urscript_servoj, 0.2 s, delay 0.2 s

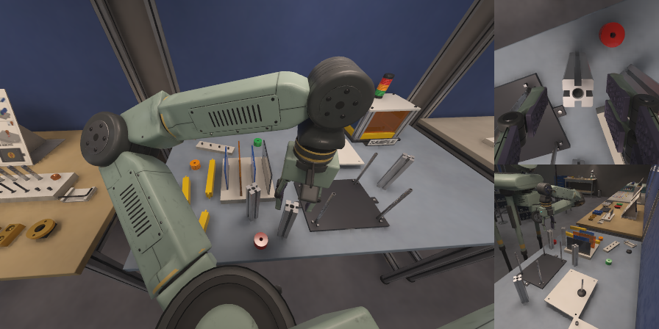R joints -28 107 51 134 50 104 95, 408 -183 174, 0 0 -100, 53 85 0, 54. Torso joints 618. Base. Camera 234 -22 500, 69 -19 -70, -27 -96 0
servoj([-0.4942, 1.8588, 0.8850, 2.3338, 0.8700, 1.8162, 1.6630])
rq_move(140)
set_torso([0.618])
set_base([0.000, 0.000, 0.0000])

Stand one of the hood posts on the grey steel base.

servoj([-0.4982, 1.7780, 1.0401, 2.4471, 1.0238, 1.7313, 1.6341])
